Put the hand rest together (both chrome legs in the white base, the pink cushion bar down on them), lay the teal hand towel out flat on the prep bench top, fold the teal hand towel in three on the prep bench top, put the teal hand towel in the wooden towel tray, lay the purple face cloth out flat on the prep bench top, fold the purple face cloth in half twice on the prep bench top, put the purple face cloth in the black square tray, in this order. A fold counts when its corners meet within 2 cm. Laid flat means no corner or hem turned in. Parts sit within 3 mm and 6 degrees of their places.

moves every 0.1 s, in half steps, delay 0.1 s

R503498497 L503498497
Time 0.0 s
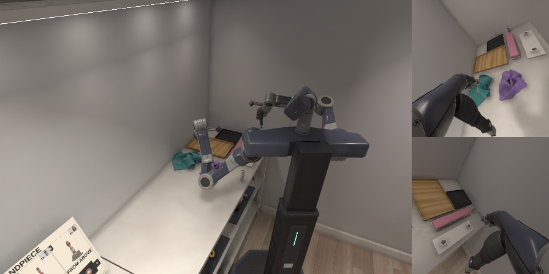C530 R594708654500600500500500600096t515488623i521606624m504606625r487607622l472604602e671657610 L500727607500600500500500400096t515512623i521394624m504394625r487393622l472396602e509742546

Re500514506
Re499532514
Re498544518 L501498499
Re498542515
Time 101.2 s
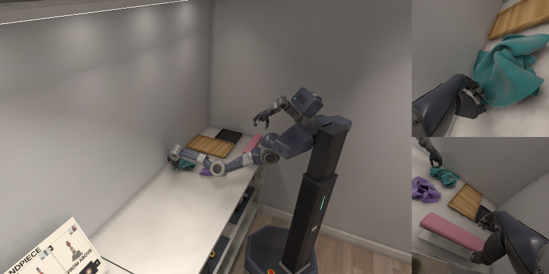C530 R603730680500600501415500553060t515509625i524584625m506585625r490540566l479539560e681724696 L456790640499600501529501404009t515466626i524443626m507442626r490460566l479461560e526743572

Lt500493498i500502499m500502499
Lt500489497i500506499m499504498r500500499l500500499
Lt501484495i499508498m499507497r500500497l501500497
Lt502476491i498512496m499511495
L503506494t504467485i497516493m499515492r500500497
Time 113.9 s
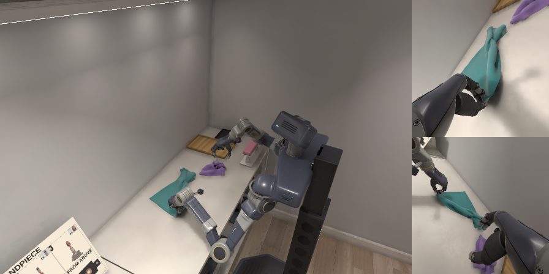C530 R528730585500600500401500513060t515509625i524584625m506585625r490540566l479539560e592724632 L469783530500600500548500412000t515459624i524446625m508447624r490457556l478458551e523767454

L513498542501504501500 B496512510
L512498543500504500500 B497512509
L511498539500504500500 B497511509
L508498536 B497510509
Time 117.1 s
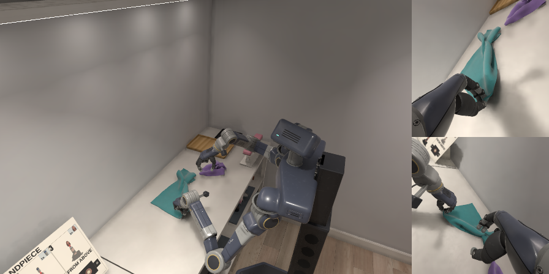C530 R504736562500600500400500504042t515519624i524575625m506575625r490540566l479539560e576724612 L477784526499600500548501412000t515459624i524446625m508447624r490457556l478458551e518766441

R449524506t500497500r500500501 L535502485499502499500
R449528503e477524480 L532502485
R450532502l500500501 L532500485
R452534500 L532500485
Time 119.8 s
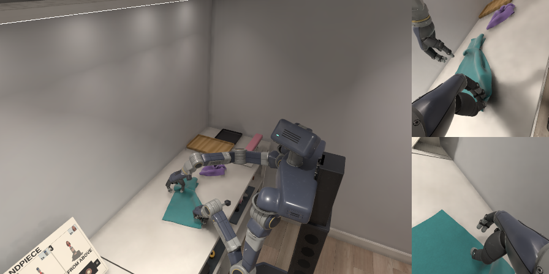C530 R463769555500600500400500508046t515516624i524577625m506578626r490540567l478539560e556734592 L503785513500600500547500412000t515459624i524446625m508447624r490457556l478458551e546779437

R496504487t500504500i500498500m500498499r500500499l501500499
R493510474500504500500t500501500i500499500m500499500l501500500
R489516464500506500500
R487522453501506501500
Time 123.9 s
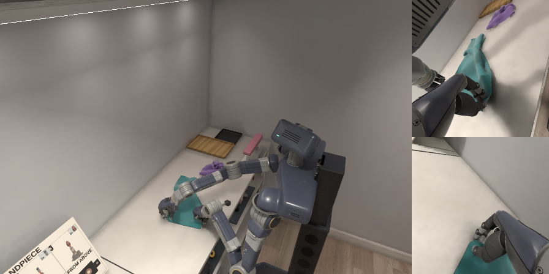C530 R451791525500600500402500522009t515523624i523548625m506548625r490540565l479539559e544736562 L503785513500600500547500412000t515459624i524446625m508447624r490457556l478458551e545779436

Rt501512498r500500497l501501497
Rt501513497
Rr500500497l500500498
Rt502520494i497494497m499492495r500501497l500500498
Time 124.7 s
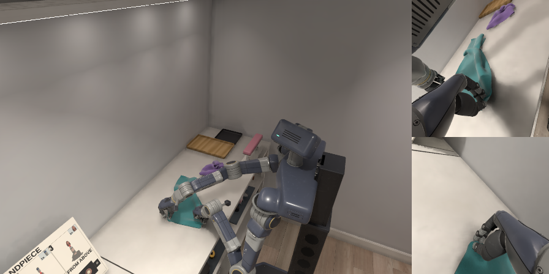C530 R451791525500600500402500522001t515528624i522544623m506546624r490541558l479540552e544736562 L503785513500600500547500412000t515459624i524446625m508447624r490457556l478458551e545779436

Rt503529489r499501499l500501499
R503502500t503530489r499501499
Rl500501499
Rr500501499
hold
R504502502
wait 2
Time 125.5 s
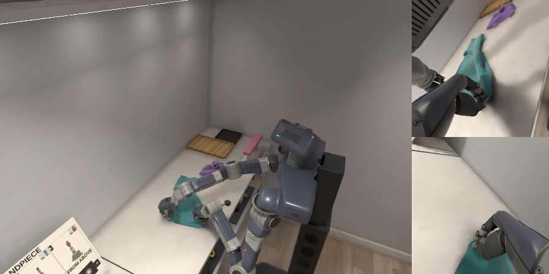C530 R451790525500600500403500522001t515529624i522544624m506546625r490543556l478542551e544736562 L502785513500600500547500412000t515459624i524446625m508447624r490457556l478458551e545779436

R501498501
R501496501
R504490502
R504482502
R501476501e496484504
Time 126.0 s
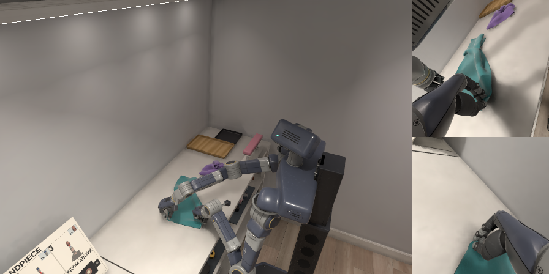C530 R451790525500600500403500522001t515529624i522544624m506546625r490543556l478542551e544736563 L502785513500600500547500412000t515459624i524446625m508447624r490457556l478458551e545779436

R501472501
R503474500
R504480499
R504486499
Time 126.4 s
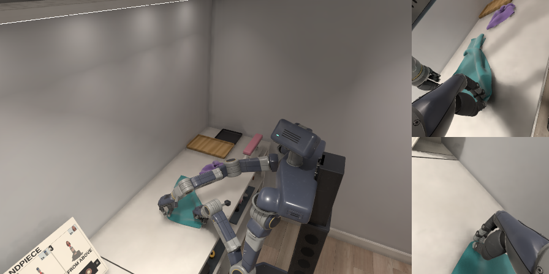C530 R451785525500600500403500522001t515529624i523544624m506546625r490543556l478542551e543733564 L502785513500600500547500412000t515459624i524446625m508447624r490457556l478458551e545779436

R503492500
hold
R503498500
hold
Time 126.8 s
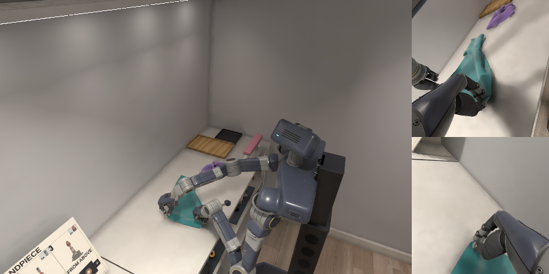C530 R451783525500600500403500522001t515529624i523544624m506546625r490543556l478542551e543733564 L502785513500600500547500412000t515459624i524446625m508447624r490457556l478458551e545779436

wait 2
R504492504 L504492502501500501500
R507484507 L507484502503500500500
R508470512 L508472503503500500500
R511458515500500503500 L510458505503500503500
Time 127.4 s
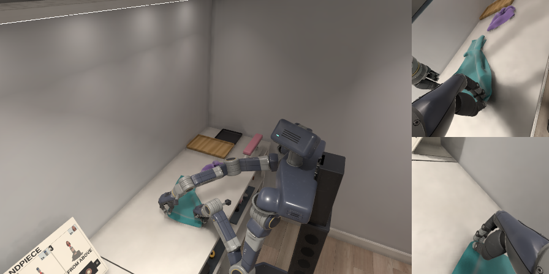C530 R452781526500600500403500522001t515529624i523544624m506546625r490543556l478542551e543732565 L503783513500600501547501412000t515459624i524446625m508447624r490457556l478458551e545779436

R515446516 L511448506506500503500
R517440519500500503500 L514442509506500503500
R520438519501500504500e504478531 L515438511506500503500e435472502
R520440519 L516438512506500503500
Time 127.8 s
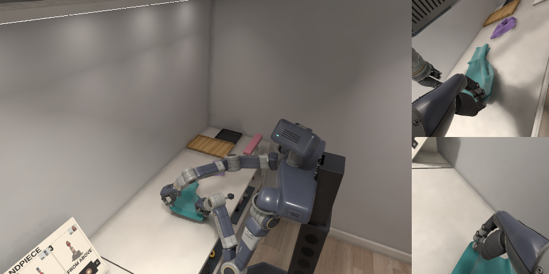C530 R455769530497600501403497522001t515529624i523544624m506546625r490543556l478542551e544730571 L505771515497600505547505412000t515459624i524446625m508447624r490457556l478458551e536776436

R517442522501500501500 L516440515504500502500
R514442525 L516440515504500502500
R514442525500500503500 L516440515506500503500
R516442526 L519440515506500503500
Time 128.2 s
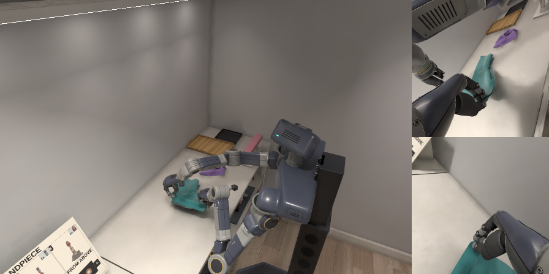C530 R458756535495600501403495523001t515529624i523544624m506546625r490543556l478542551e545725577 L508758518496600509547510412000t515459624i524446625m508447624r490457556l478458551e521768439

R520442528501498501500e507474526 L522440518506500503500
R522444531503500503500 L522442521506500503500e446450533
R524448532 L519444524504500502500e441436524
R521450532500500503500 L517446525504500502500e438422515
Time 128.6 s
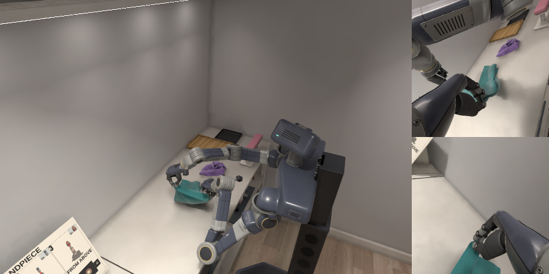C530 R462744541493600502403493522000t515529624i523544624m506545625r490543556l478542551e547720583 L512745522493599513546514413000t515459624i524446625m508447624r490457556l478458551e509759446

R521450532 L517446528506500503500e444414510
R522452534500500503500 L520448528e451410509
R524450538 L520448528504500502500e460410509
R528448540501500501500 L520448528506500503500e471424518
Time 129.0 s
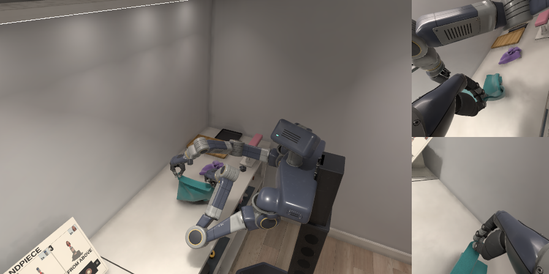C530 R466733548491600502403491522000t515530624i523544624m506545625r490543556l478542551e550717589 L515733529491598515546518413000t515459624i524446625m508447625r490457556l478458551e497739450

R528448537501500501500 L520448528506500503500e479434527
R524448535500500503500 L520448531507500502500e483428523
R524452535500500503500 L520448531
R524454538 L520450531504500502500
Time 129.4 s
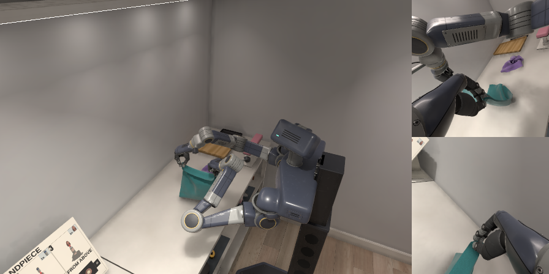C530 R471722557489599503403489522000t515530624i523544624m506545625r490543556l478542551e553713595 L519722535490598519546522414000t515459624i524446625m508447625r490457556l478458551e491722455

R526454538501500501500 L522452534506500503500
R529452538e521478524 L524454535506500503500e501454540
R528452540500500503500 L525454534506500503500e502438523
R523454541500500503500 L525454534506500503500e505436520
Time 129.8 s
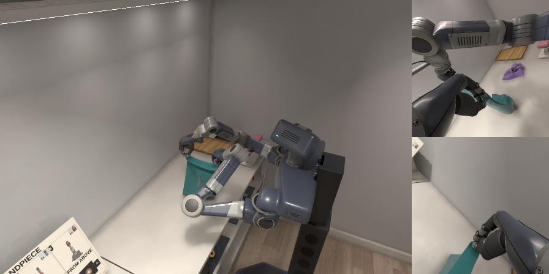C530 R476711566488599503403487522000t515530624i523544624m506545625r490543556l478542551e557708599 L524711543488597523546526415000t515459624i524446625m508447625r490457556l478458551e491710465

R525456540501500501500 L524456535
R529458538501500501500 L524458538504500502500
R528460540 L524460538504500502500
R523462541500500503500 L528460537504500502500
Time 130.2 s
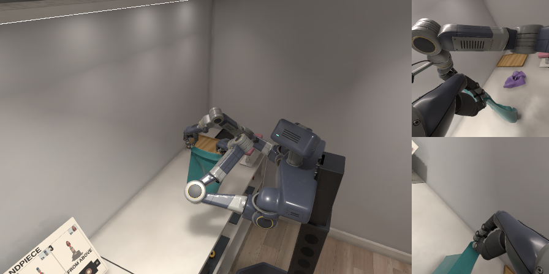C530 R482702575486599503404486522000t515530624i523545624m506545625r490543556l478542551e562704604 L529702552486596525545529416000t515459624i524446625m508447625r490457556l478458551e493698472

R523462544 L528462537506500503500e519464536
R525462545501500501500 L528464540
R523462541501500501500 L525462540504500502500
R522464539501500501500 L524462538506500503500
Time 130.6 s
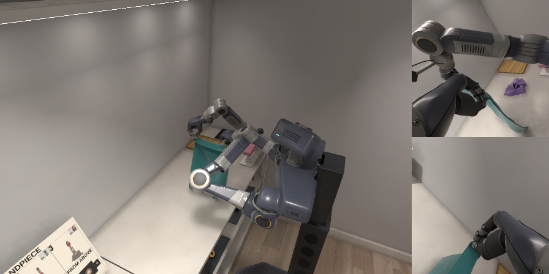C530 R487694585485599504404484522000t515530624i523545624m506545625r490543556l478542551e567701608 L534694561485595527545531416000t515459624i524446625m508447624r490457556l478458551e498690481

R520466534501500501500 L522464534e524486535
R520468528e518484508 L518468529504500502500
R514476522501500501500 L513478520
R508484515 L508486512
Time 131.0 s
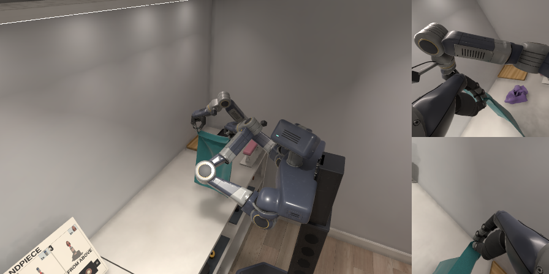C530 R491687593484599504404483522000t515530624i523545624m506545625r490543556l478542551e571698610 L538686569484594530544534417000t515459624i524446625m508447625r490457556l478458551e503685489

R503492503
hold
R502498496
L502498496
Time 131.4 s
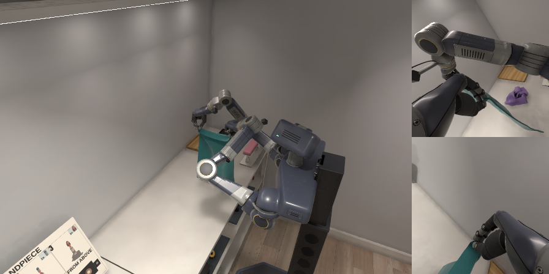C530 R491686594483598504404483522000t515530624i523545624m506545625r490543556l478542551e572697610 L539685570484594530544534417000t515459624i524446625m508447624r490457556l478458551e505684491

hold
hold
R500498494 L502498496
L500498494
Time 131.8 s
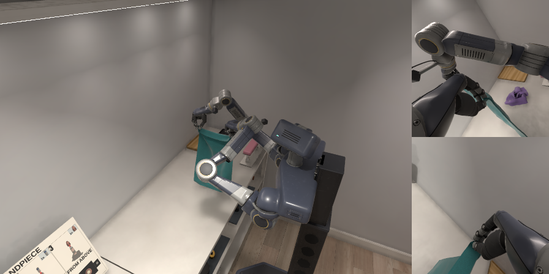C530 R492685594483598504404483522000t515530624i523545624m506545625r490543556l478542551e572697610 L539685570484594530544534417000t515459624i524446625m508447624r490457556l478458551e505684491

R500498494
hold
hold
hold
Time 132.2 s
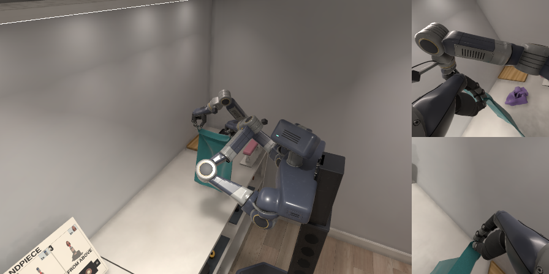C530 R491685594483598504404483522000t515530624i523545624m506545625r490543556l478542551e572697610 L539685570484594530544534417000t515459624i524446625m508447624r490457556l478458551e505684491

hold
hold
hold
hold
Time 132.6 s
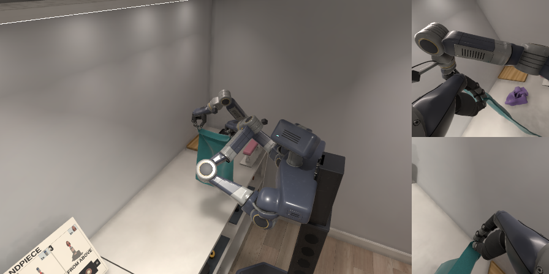C530 R491685594483598504404483522000t515530624i523545624m506545625r490543556l478542551e572697610 L539685570484594530544534417000t515459624i524446625m508447624r490457556l478458551e505684491

hold
hold
hold
hold
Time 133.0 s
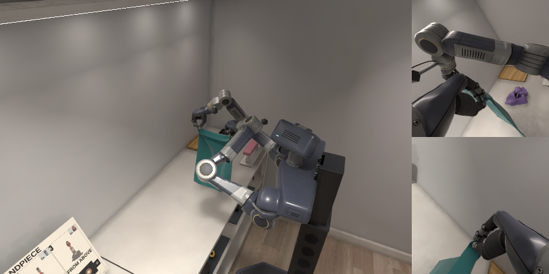C530 R491685594483598504404483522000t515530624i523545624m506545625r490543556l478542551e572697610 L539685570484594530544534417000t515459624i524446625m508447624r490457556l478458551e505684491

hold
hold
hold
hold
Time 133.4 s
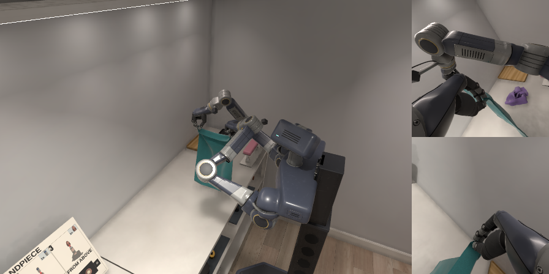C530 R491685594483598504404483522000t515530624i523545624m506545625r490543556l478542551e572697610 L539685570484594530544534417000t515459624i524446625m508447624r490457556l478458551e505684491

hold
hold
hold
hold
